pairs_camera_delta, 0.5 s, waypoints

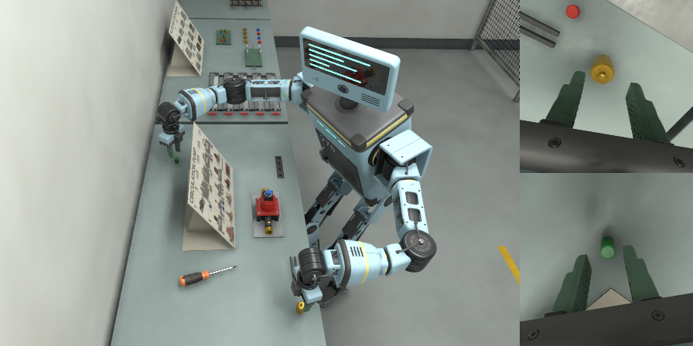R -370 -91 1772, -4 71 70, 51 -59 63, 34. L 136 400 1280, -4 71 71, 31 68 -66, 44. Base. Camera 1260, 4 -71 -70

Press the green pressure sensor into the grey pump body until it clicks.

R: position x=+3 y=+21 z=+18 grip=-8 | L: position x=+0 y=-1 z=+0 rotation rx=-0.2 ry=-0.1 rz=+0.0 | base forward=+0 left=+0 turn_left=+0.0
